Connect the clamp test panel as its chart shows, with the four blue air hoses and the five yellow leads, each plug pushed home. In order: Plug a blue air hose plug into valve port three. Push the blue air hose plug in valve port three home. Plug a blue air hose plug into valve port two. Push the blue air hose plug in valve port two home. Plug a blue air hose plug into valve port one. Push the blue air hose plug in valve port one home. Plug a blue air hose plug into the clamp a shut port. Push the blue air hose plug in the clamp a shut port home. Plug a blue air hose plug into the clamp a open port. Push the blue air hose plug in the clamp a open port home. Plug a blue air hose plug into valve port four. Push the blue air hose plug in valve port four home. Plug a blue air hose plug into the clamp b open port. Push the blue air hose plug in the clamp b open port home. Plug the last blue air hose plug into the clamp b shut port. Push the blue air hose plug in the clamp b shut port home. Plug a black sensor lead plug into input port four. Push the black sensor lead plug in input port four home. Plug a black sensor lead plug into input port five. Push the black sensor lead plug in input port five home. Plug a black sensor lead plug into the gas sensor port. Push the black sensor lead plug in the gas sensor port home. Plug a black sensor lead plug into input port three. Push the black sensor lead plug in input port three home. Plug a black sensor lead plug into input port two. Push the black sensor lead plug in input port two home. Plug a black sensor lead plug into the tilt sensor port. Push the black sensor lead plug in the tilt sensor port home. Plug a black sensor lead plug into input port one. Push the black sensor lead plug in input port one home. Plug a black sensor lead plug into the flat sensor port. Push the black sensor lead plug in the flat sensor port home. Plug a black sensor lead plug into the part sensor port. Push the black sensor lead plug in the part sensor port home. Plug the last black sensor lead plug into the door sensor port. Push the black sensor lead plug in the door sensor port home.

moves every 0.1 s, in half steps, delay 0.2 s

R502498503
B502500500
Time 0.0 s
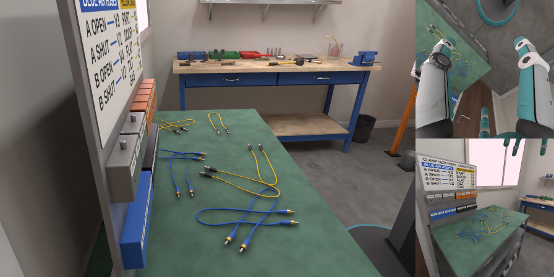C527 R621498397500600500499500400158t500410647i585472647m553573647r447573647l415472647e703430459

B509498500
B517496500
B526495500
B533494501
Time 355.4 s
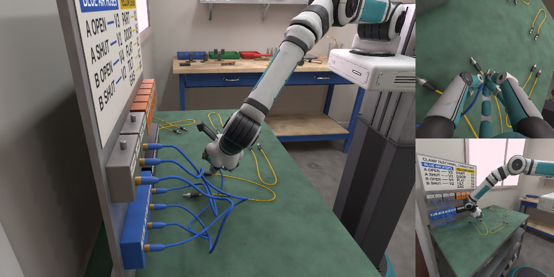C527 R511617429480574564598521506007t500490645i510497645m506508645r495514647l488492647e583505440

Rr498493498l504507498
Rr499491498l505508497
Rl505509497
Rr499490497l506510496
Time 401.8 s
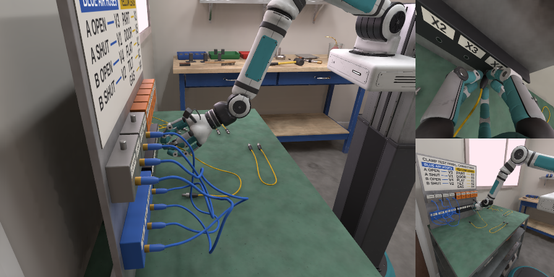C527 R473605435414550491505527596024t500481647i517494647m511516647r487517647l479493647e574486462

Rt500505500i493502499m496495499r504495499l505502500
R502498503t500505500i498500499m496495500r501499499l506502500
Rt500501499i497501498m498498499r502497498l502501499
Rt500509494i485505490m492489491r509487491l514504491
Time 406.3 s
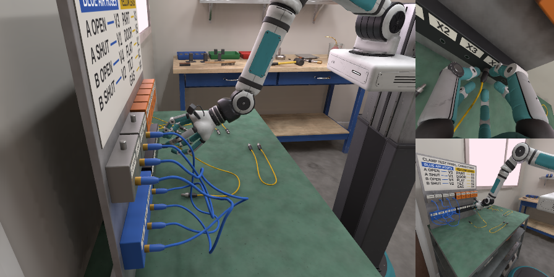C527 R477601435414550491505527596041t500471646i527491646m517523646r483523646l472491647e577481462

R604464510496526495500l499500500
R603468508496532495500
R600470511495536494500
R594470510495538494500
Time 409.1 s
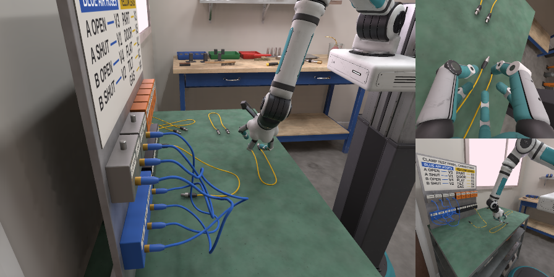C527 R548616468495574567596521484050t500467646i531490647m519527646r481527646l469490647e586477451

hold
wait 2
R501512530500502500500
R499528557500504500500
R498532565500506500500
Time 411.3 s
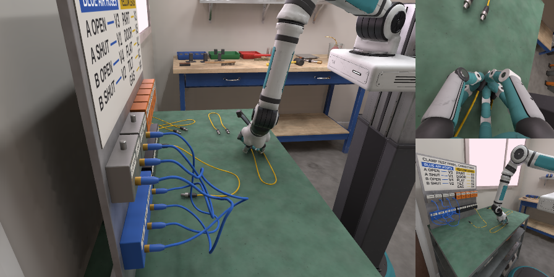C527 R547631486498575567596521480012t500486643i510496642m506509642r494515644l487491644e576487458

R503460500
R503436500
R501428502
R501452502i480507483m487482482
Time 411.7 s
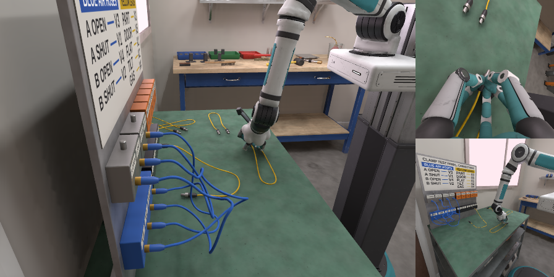C527 R547627486498574567596521480006t500490641i507497639m504507640r496513642l489491642e577483459

R502482503
hold
hold
hold
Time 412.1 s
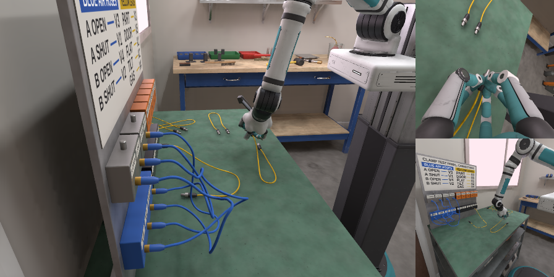C527 R548617486497575567596521480006t500490641i506497640m504507640r496513643l489491643e581475461

hold
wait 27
R476488488500486500500
R450478475500472500500
R442474472500466500500
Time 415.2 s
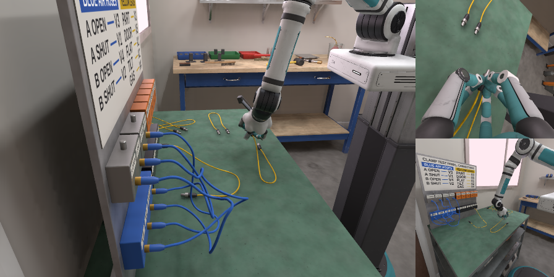C527 R548617486498574567596521480006t500490641i506497640m504507640r496513643l489491643e581475461

R449476477500464500500
R456478479500464500500
R458482479498464501500
R461484480498464501500
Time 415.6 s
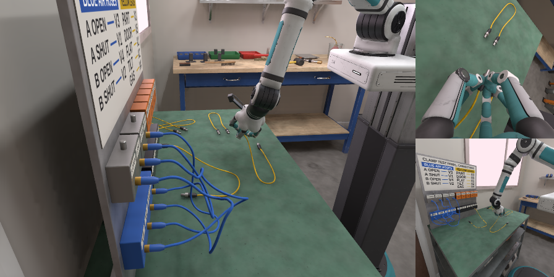C527 R536613480483574565598520503006t500490641i506497640m504507640r496513643l489491643e583473460

R461484480500464500500
R460482478500464500500
R462482477500464500500
R466484479498464501500
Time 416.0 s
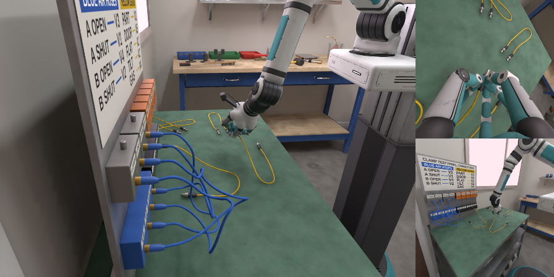C527 R526609475466575557594520529006t500490641i506497640m504507640r496513643l489491643e584470460

R464484480498464501500
R464486480500464500500
R463488478500464500500
R463488476498464501500
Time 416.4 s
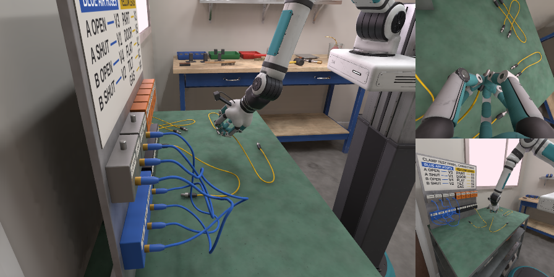C527 R517606469452575546582520553006t500490641i506497640m504507640r496513643l489491643e586467462

R463488476498464501500
R463490476497464500500
R460490475499464498500
R460490475500464500500
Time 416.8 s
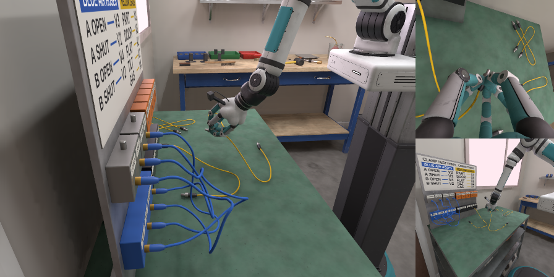C527 R508604463442575531565520574006t500490641i506497640m504507640r496513643l489491643e585466464

R459492476498464501500
R454494477498464501500
R447494478500464500500
R437498478500464500500
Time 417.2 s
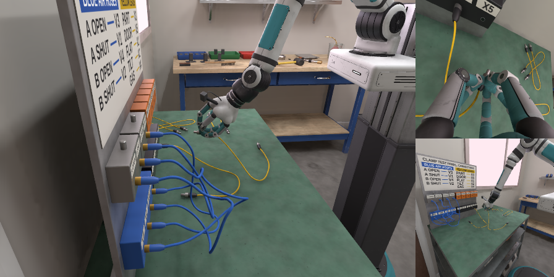C527 R499603457436575514543520588006t500490641i506497640m504507640r496513643l489491643e584466468

R430502481497466500500
R432506487497478500500
R439506494
R462502497
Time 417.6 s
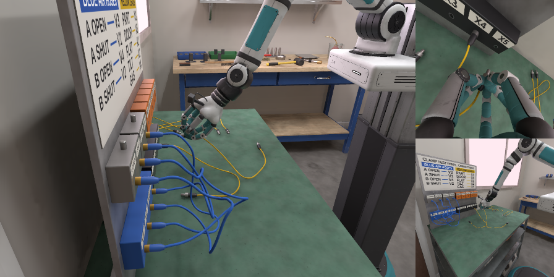C527 R485603451435576497518519596005t500490641i506497640m504507640r496513643l489491643e579470472

R486496501
hold
hold
R501498502
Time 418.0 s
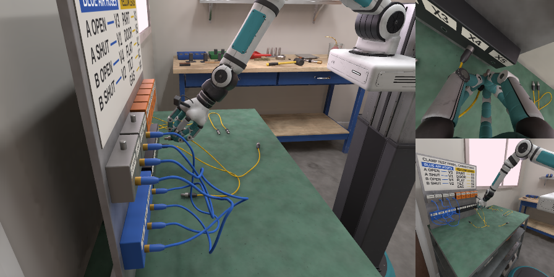C527 R476604450435576495515520597005t500490641i506497640m504507640r496513643l489491643e576475473

hold
hold
hold
hold
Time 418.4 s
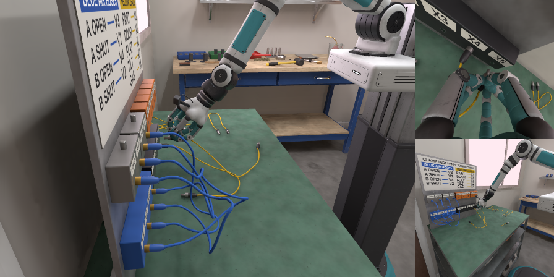C527 R476604450435576494515520597005t500490641i506497640m504507640r496513643l489491643e576475473

hold
hold
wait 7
R493496501
R485494497500498503500
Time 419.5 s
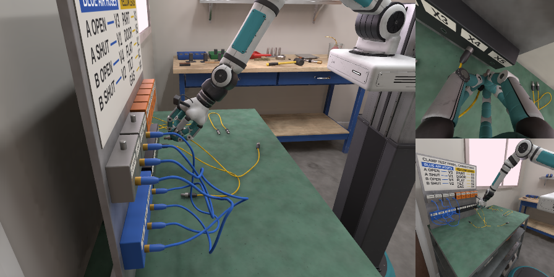C527 R476604450435576494515520597005t500490641i506497640m504507640r496513643l489491643e576475473

R484494500
R488496501
R494498502
R498500501
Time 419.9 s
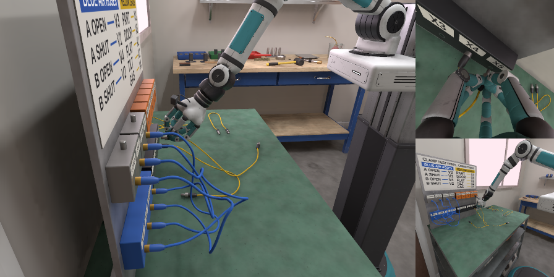C527 R473603449434575494514520597005t500490641i506497640m504507640r496513643l489491643e575476473

hold
R501498502
R500498503
R498498501
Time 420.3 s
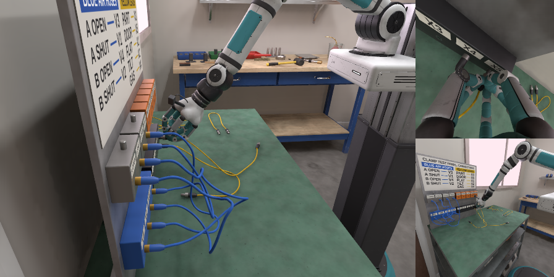C527 R471603449434575494514520597005t500490641i506497640m504507640r496513643l489491643e574477473

hold
R501498502
hold
hold
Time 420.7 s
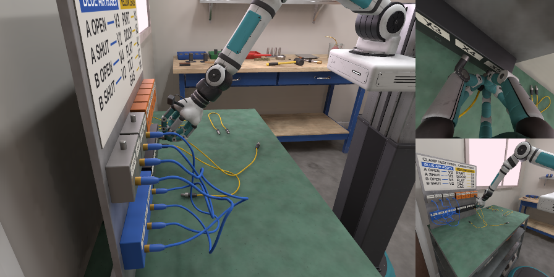C527 R471603449434575494514520597005t500490641i506497639m504507640r496513643l489491643e574478473

hold
hold
hold
hold
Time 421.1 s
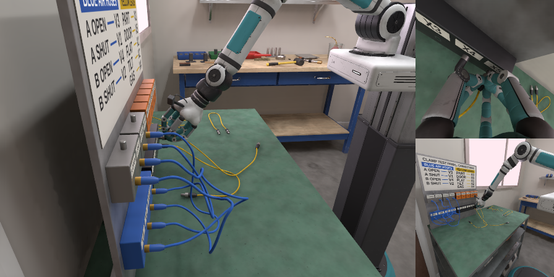C527 R471603449434575494514520597005t500490641i506497639m504507640r496513643l489491643e574478473

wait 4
R498498501
hold
R497498502
R497498502498500504500
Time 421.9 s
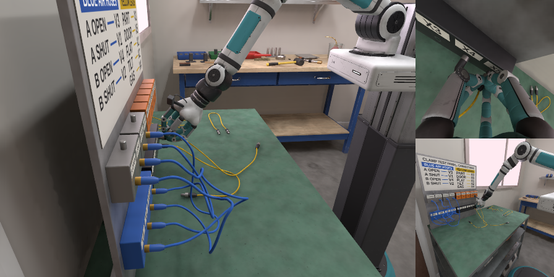C527 R471604449434575494514520597005t500490641i506497639m504507640r496513643l489491643e574478473

R497496502499500508500
R500496503500500516500
R500494503499500521500
R501496502497500525500m488482483
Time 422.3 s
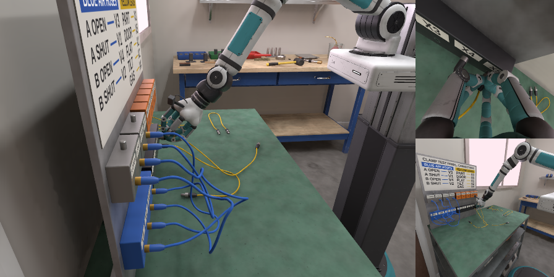C527 R470603449431572494513521597005t500490641i506497639m504507640r496513643l489491643e574478473

R501496502495500527500
R501498502495500527500
R501498502497500525500
R501496502498500517500
